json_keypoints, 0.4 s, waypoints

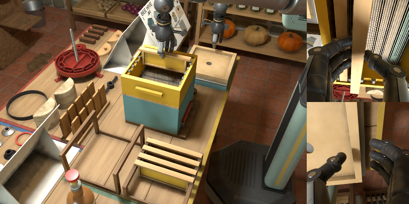R 372 -366 115, -2 -6 -100, -9 -99 6, 41, tips 0 -30 145, 23 29 146, 0 29 147, -23 29 147. L 559 107 320, -2 -5 -100, 9 100 -5, 16, tips 0 18 144, 23 -16 147, 0 -16 147, -23 -16 146. Base. Camera 285 1189 1084, 21 -69 -69, -96 -28 -1
{"right": {"points": [374.4, -358.6, 234.3, 374.9, -335.1, 112.7, 369.6, -396.1, 116.4], "thumb": [0.0, -30.5, 144.7], "index": [23.0, 28.7, 146.2], "middle": [0.0, 28.6, 146.7], "ring": [-23.0, 29.0, 146.6]}, "left": {"points": [561.2, 113.1, 440.3, 560.5, 125.1, 319.5, 557.5, 89.0, 321.4], "thumb": [0.0, 18.0, 144.3], "index": [23.0, -16.3, 146.5], "middle": [0.0, -16.0, 146.8], "ring": [-23.0, -16.0, 146.3]}, "base": [0.0, 0.0, 0.000]}

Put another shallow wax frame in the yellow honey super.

{"right": {"points": [374.2, -358.7, 234.7, 374.7, -334.9, 113.1, 369.4, -396.4, 116.8], "thumb": [0.0, -30.8, 144.6], "index": [23.0, 28.2, 146.2], "middle": [0.0, 28.4, 146.3], "ring": [-23.0, 28.7, 146.5]}, "left": {"points": [559.8, 113.0, 413.9, 559.6, 125.8, 293.0, 556.3, 87.8, 295.0], "thumb": [0.0, 19.1, 144.3], "index": [23.0, -17.2, 146.5], "middle": [0.0, -17.0, 146.8], "ring": [-23.0, -17.1, 146.4]}}
